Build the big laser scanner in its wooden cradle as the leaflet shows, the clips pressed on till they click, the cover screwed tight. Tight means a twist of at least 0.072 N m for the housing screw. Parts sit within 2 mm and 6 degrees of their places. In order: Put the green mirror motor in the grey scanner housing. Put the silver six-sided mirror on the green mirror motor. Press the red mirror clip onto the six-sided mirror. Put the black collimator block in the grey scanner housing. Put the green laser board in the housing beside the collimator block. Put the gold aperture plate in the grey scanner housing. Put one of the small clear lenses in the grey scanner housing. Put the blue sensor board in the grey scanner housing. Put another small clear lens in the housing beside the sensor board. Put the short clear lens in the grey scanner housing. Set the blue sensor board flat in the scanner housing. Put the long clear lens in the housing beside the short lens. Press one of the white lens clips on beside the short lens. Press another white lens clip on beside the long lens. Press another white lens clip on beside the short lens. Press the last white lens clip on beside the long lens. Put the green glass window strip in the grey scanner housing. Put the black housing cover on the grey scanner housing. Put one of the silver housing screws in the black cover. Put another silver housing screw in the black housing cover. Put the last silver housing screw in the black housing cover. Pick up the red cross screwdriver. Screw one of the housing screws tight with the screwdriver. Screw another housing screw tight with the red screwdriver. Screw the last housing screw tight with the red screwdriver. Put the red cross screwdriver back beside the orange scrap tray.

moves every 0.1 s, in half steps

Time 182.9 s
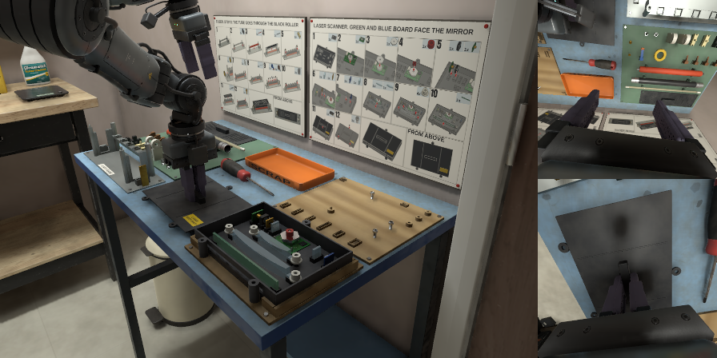C524 R458596434500600500581500559014e443501357 L459543487516598510448500585094e373501441

R498476500
R500468498
R504454497
R510448488
R529462465
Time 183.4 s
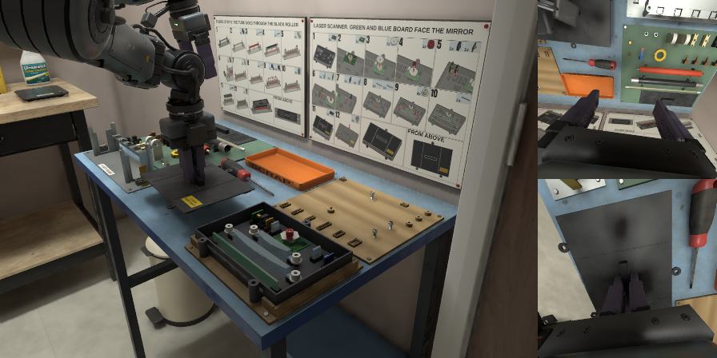C524 R459585432500600501581500559014e447502353 L459543487516598510448500585094e373501441

R545482440498498500500
R553494427e500488435
R555498427500498500500e486482437
R557500426e474478447
R555502427e467478457
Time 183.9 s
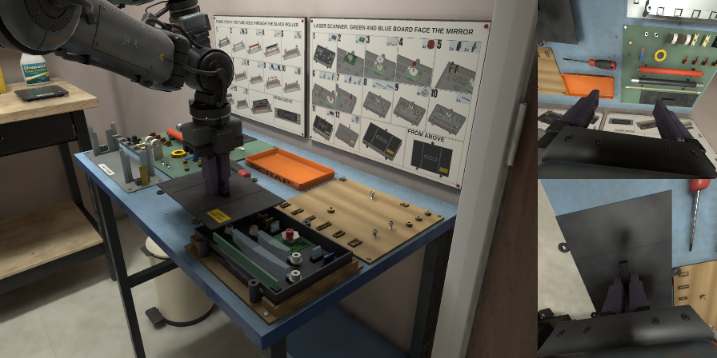C524 R474584412500600500580500560014e445498337 L459543487516598510448500585094e373501441

R557502424500498500500e462478467
R557500426e458478478
R557500426
R556504429
R550510433
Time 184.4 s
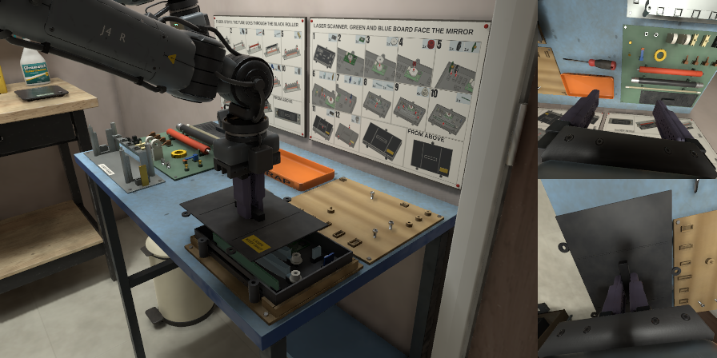C524 R489585392499600500579501561014e433493334 L459543487516598510448500585094e373501441

R544514443500498498500
R532514457
R518512473
R508506489
hold
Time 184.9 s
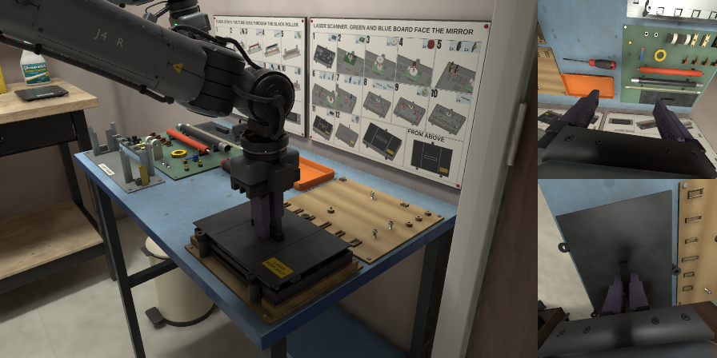C524 R495588384500600500579500561014e429492338 L459543487516598510448500585094e373501441

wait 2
R500500502
R502504502
R502508500
R502508500
R502508500
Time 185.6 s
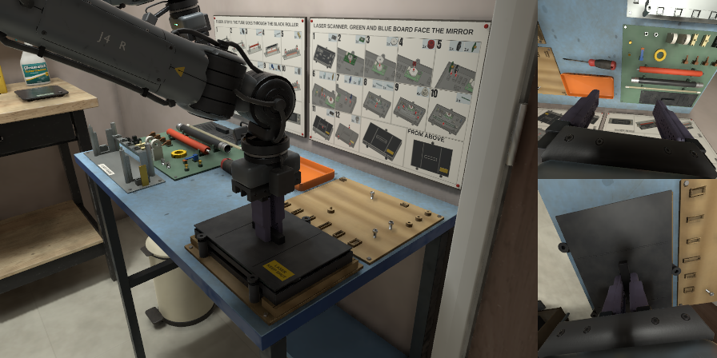C524 R496589384500600500579500561014e429493339 L459543487516598510448500585094e373501441

R500508500
R500506500
hold
hold
R500500500
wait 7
R500500500500500500514
R500500500500500500505
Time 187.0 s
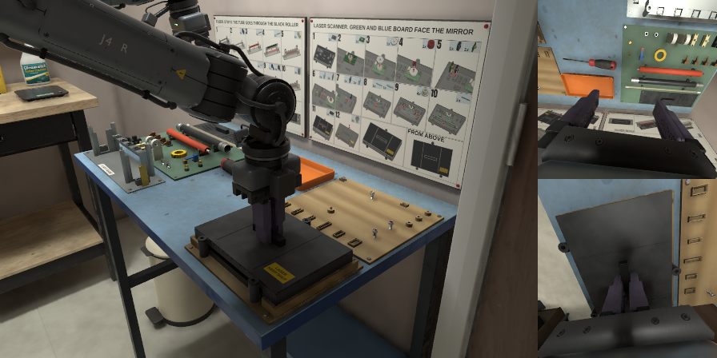C524 R496590384500600500579500562014e429493339 L459543487516598510448500585094e373501441

hold
hold
hold
hold
R500498500
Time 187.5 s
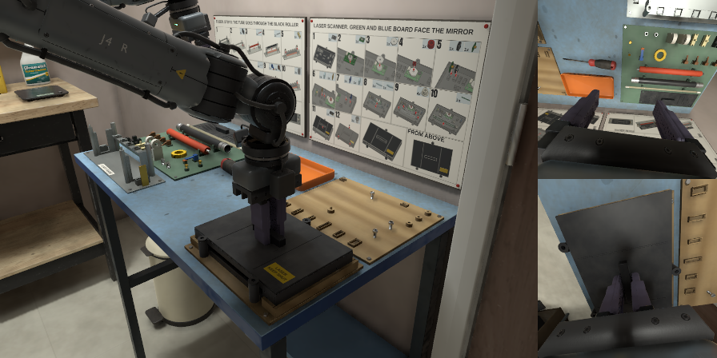C524 R496590384500600500579500561019e429493339 L459543487516598510448500585094e373501441

R500492500
R500486500
R500482500
R500476500
R513470504
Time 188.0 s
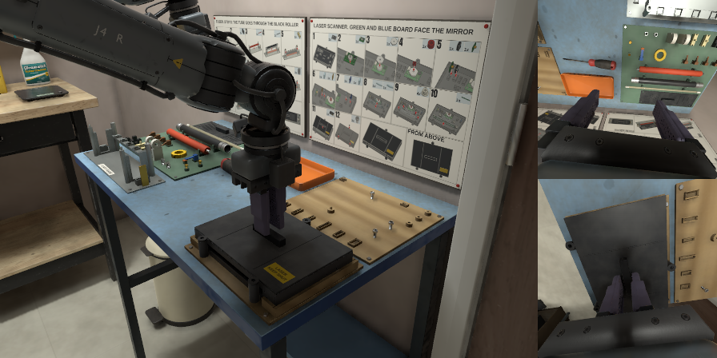C524 R496585384500600500579500562019e428492338 L459543487516598510448500585094e373501441

R530468508
R555478516
R578492522
R591500526
R591502526
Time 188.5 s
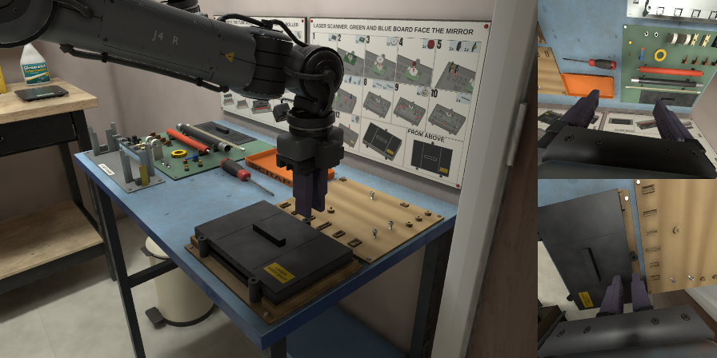C524 R515581389500600500579500561019e438498345 L459543487516598510448500585094e372501441

R589502524
R591500524
R593502524
R591504524
R583512523
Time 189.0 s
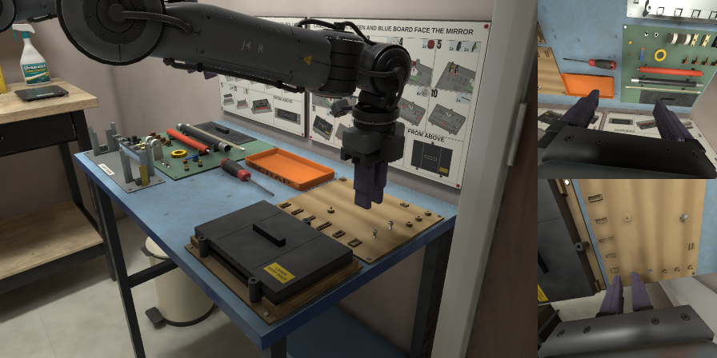C524 R540583396500600500579500561019e458504358 L459543487516598510448500585094e372501441

R574524521
R557528513
R536522509
R515514504
hold
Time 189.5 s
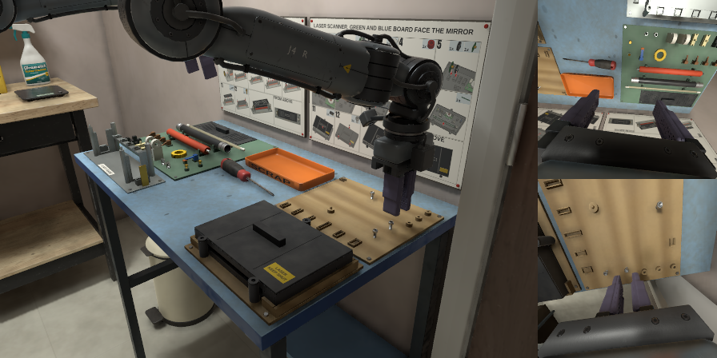C524 R551588399500600500579500561019e472505364 L459543487516598510448500585094e372501441

hold
R500510500500500500503
R500520500
R500526500
R500530500
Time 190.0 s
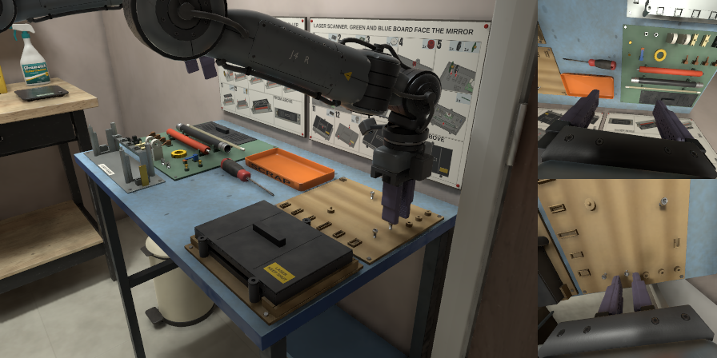C524 R550593399500600500579500561022e473505365 L459543487516598510448500585094e373501441

R500528502500500500497
R500520500e510500496
R500510500
hold
R498500502500500500505
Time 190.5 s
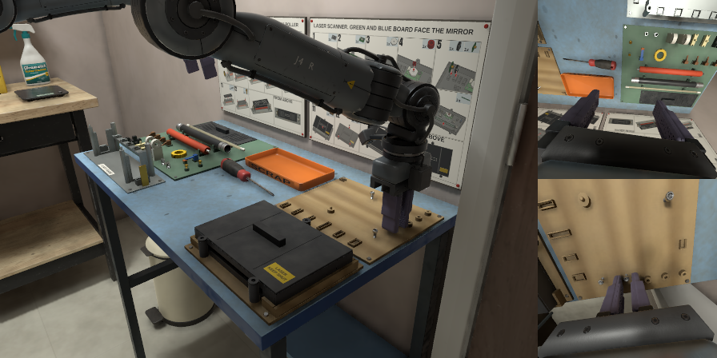C524 R551596399500600500579500561017e475505365 L459543487516598510448500585094e373501441

R500500500500500500514
R500500500
hold
hold
R500500500500500500492
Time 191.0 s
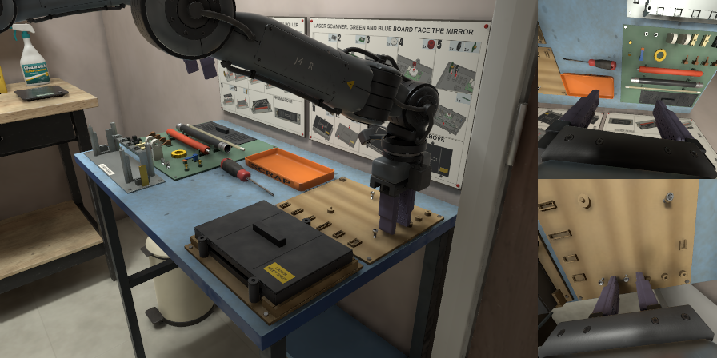C524 R551596399500600500579500561031e475505365 L459543487516598510448500585094e373501441

hold
hold
hold
hold
R500500500500500500491
hold
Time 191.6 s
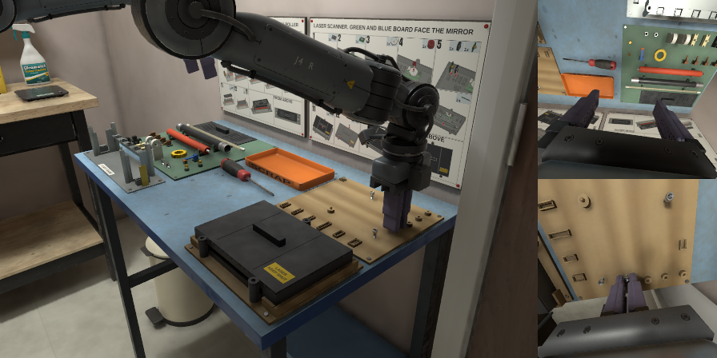C524 R551596399500600500579500561009e475505365 L459543487516598510448500585094e373501441

R500498500
R500496500
R500494500
R500490500
R500484500
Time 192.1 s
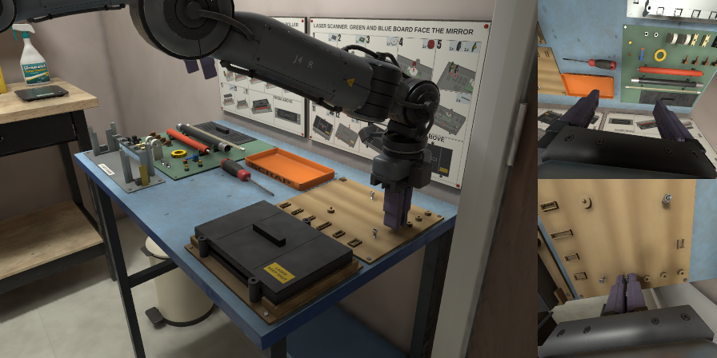C524 R551595399500600500579500561009e475505365 L459543487516598510448500585094e373501441

R500478500
R500470500
R500456500
R494446499
R469452497
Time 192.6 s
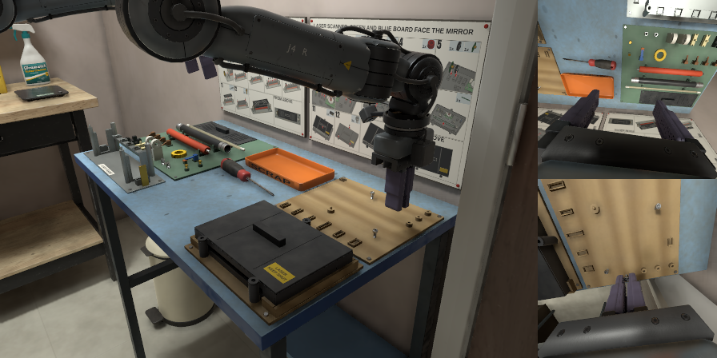C524 R550585399500600500579500561009e471505363 L459543487516598510448500585094e373501441

R443464495
R420482492
R412496492
R407504490
R409508490
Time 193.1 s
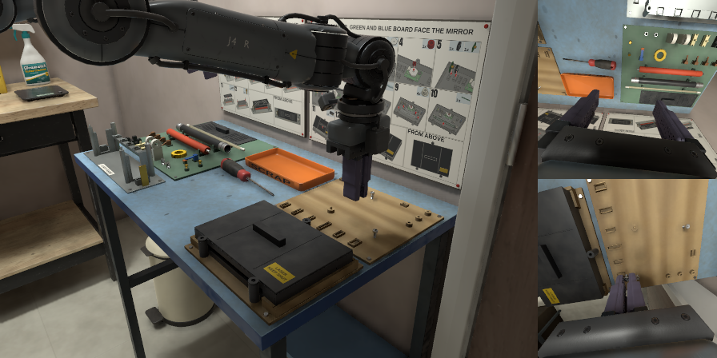C524 R529580397500600500579500561009e453503354 L459543487516598510448500585094e373501441

R418518491
R430528493
R451528496
R471520498
R488510500
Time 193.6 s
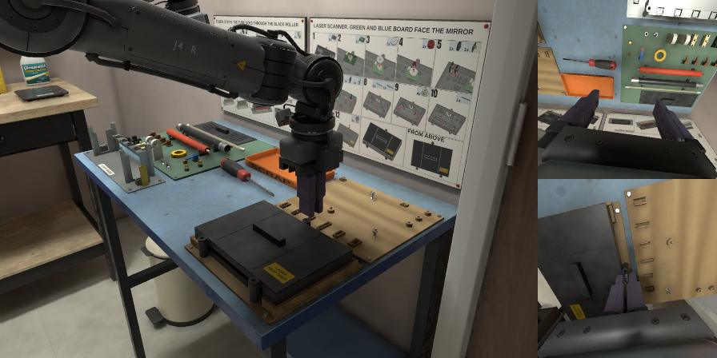C524 R513586395500600500579500561009e443500347 L459543487516598510448500585094e373501441

hold
hold
hold
R500502500
R500506500
R500510500
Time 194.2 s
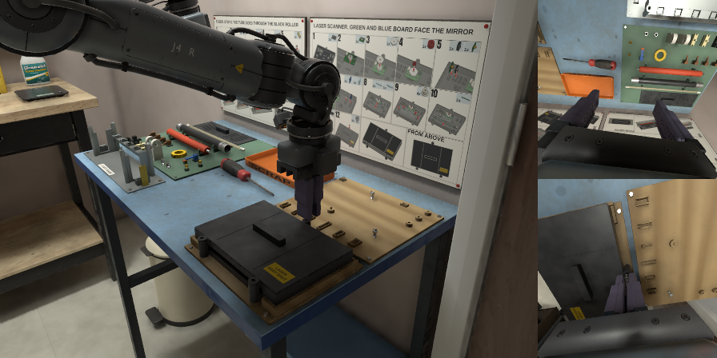C524 R513587395500600500579500561009e443500347 L459543487516598510448500585094e373501441

R502510500
R502510500
R500510500e504500497
R500510500e504500497
R500510498e502500502
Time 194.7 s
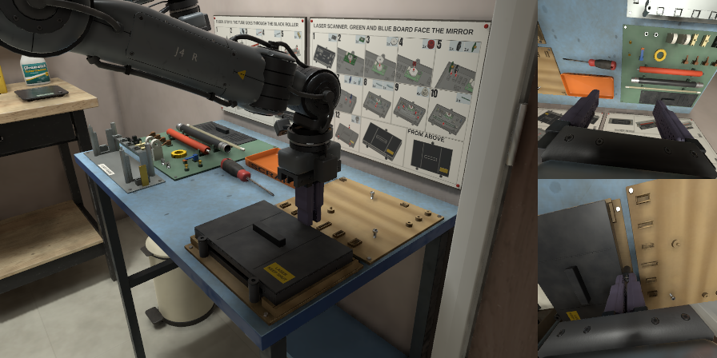C524 R513590395500600500579500561009e444501348 L459543487516598510448500585094e373501441

R500508500e500500502
hold
hold
R500500500
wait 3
R500500500500500500504
hold
hold
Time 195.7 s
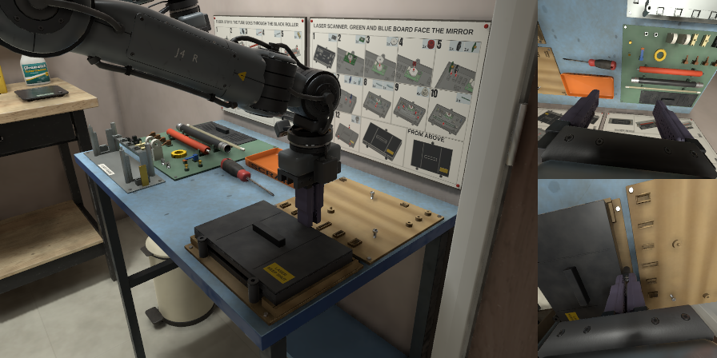C524 R513590395500600500579500561013e444501348 L459543487516598510448500585094e373501441

hold
R500498500
R500496500
R500490500
R500482500
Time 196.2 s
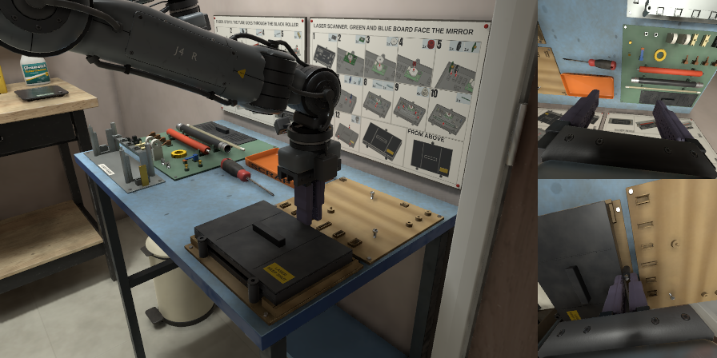C524 R513588395500600500579500561013e443500347 L459543487516598510448500585094e373501441

R505472503500498500500
R516462514500496500500
R533464529500492500500
R557480552500488500500
R571496566500484500500
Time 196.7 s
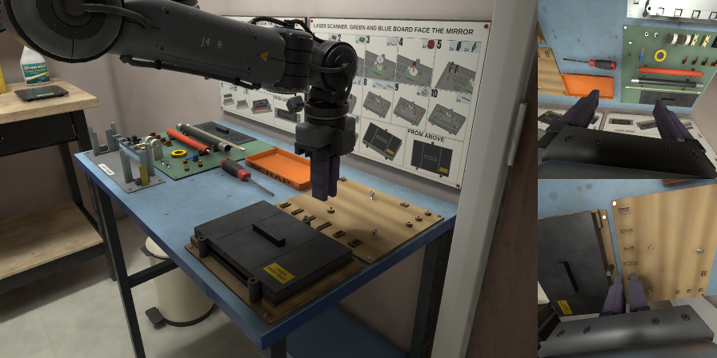C524 R522581403500600500574500567013e450502350 L458543487516598510448500585094e372501441

R576500569500482500500
R573500567500480500500
R573502567502482500500
R573508567502484500500
R567518562500488500500
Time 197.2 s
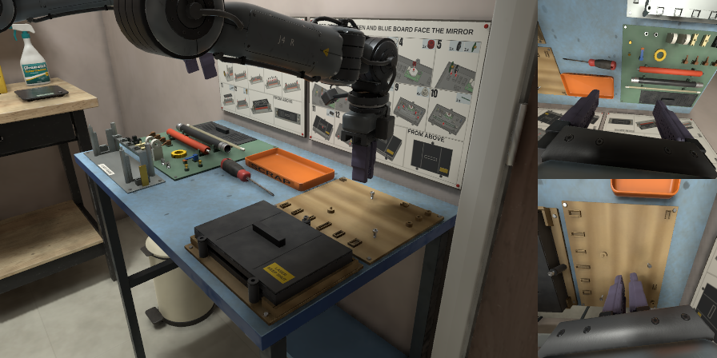C524 R542583422500600500562500579013e472505366 L459543487516598510448500585094e372501441

R554526550500492500500
R538526533
R521520519
hold
hold
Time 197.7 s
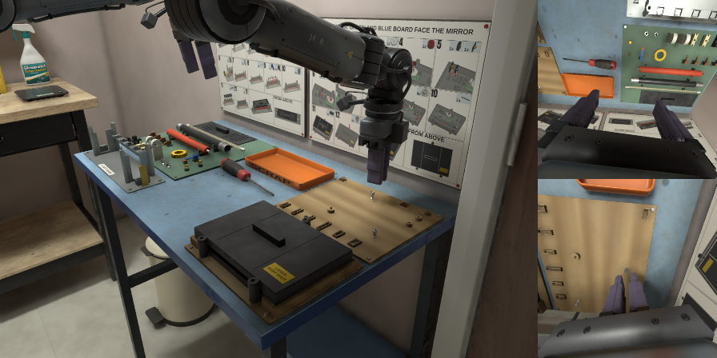C524 R550588429500600500560500580013e483502375 L459543487516598510448500585094e372501441

hold
hold
R500510500500500500504
R500520500
R500528500
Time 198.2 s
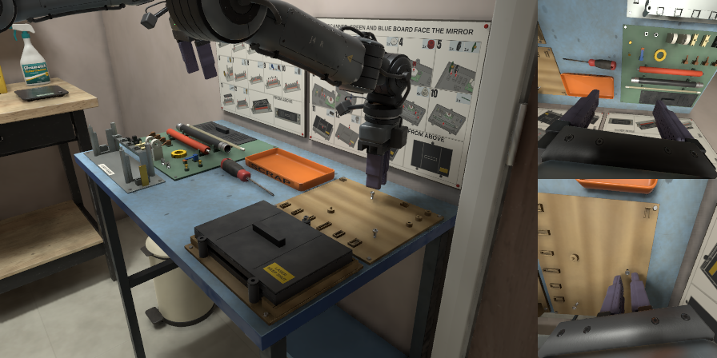C524 R549591429499600500560500580017e484502376 L459543487516598510448500585094e373501441

R500532500500500498500
R502526500
R500520498
hold
R500502500
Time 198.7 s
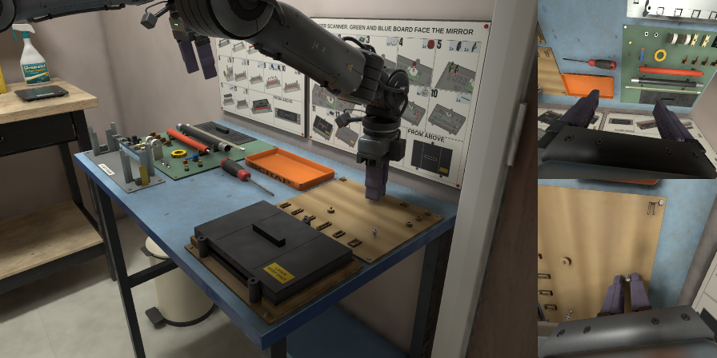C524 R549596428500600500560500580017e486501378 L459543487516598510448500585094e373501441

hold
hold
R500500500500500500491
hold
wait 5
R500496500
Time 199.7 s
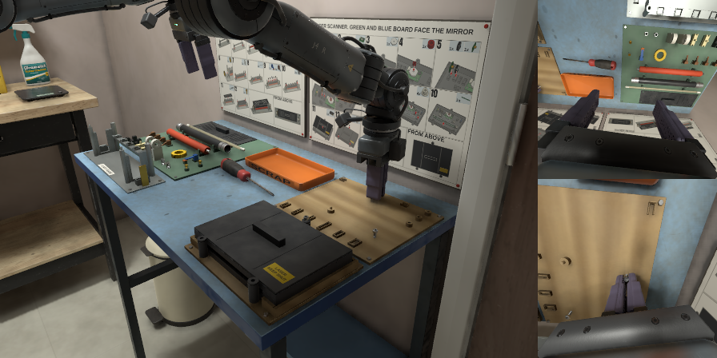C524 R549596428500600500560500580008e486501378 L459543487516598510448500585094e373501441

R500490500
R500486500
R500482500
R500476500
R500462500
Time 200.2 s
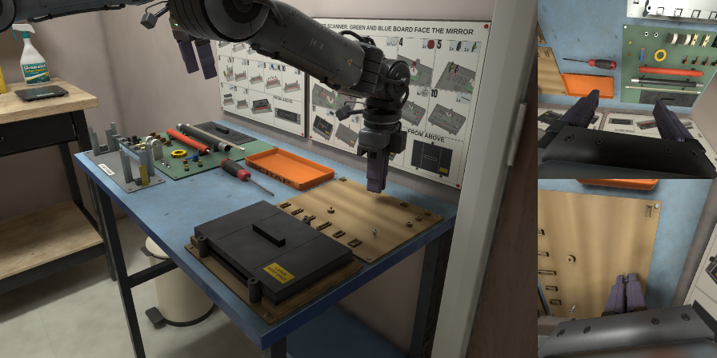C524 R549592428500600500560500580008e484502376 L459543487516598510448500585094e373501441

R498444498
R480442489
R451456471
R424478457
R411494451
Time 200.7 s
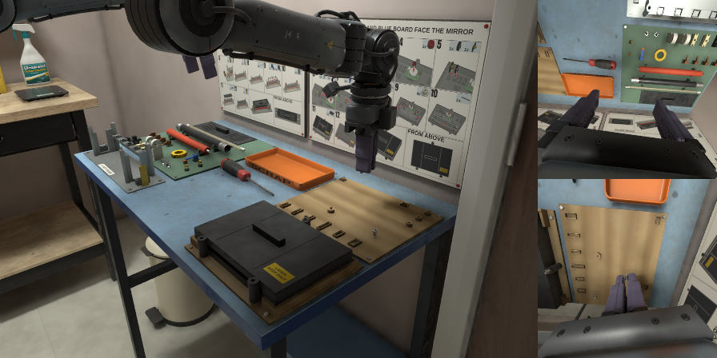C524 R540579423501600500560500580008e472505366 L459543487516598510448500585094e373501441

R409500450
R409502448
R407502448e434488427
R407502450
R411502449
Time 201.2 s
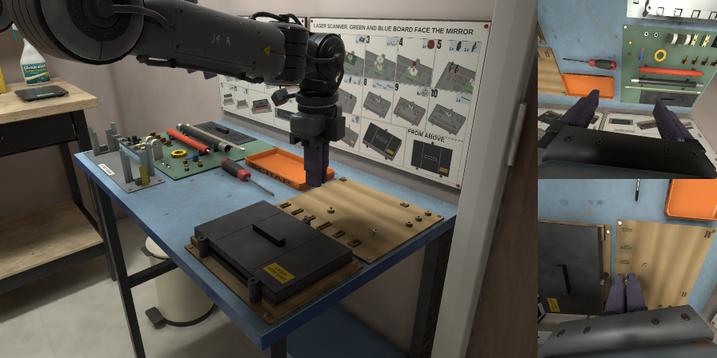C524 R515579409501600500560500580008e453502347 L459543487516598510448500585094e373501441

R409502450
R409502448
R409502450
R411502449
R411502449e474456427
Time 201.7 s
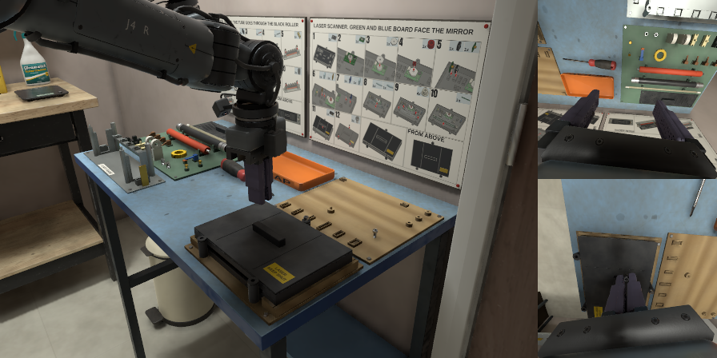C524 R490580395500600500560500580008e439493327 L459543487516598510448500585094e373501441

R413508451
R420522456
R434528466
R456528477
R480518487
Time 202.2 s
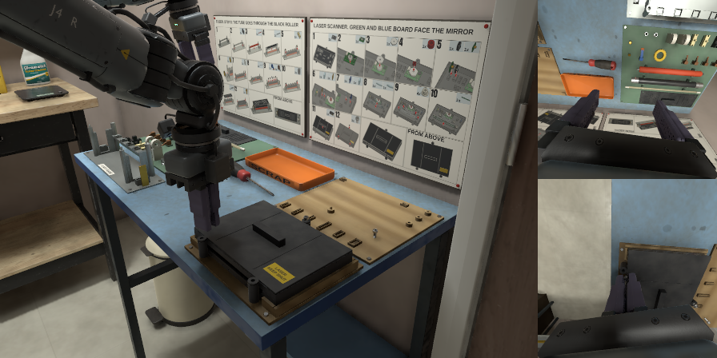C524 R471585384500600500560500580008e435484316 L458543487516598510448500585094e373501441

R493508497
R498502500
hold
hold
R500502500
R500506502
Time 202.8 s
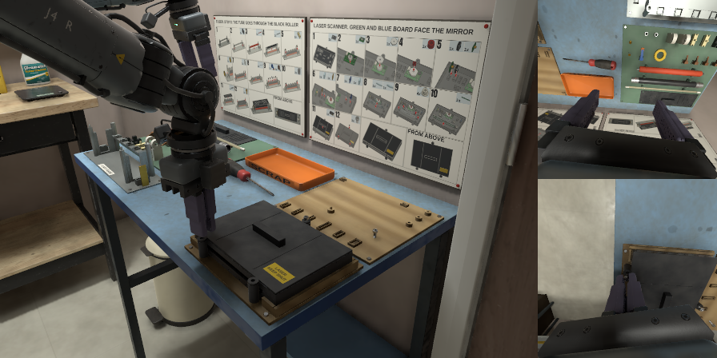C524 R470586384500600500560500580008e434484316 L459543487516598510448500585094e373501441

R500508502
R500510500
R502510500
R502510500
R500510500
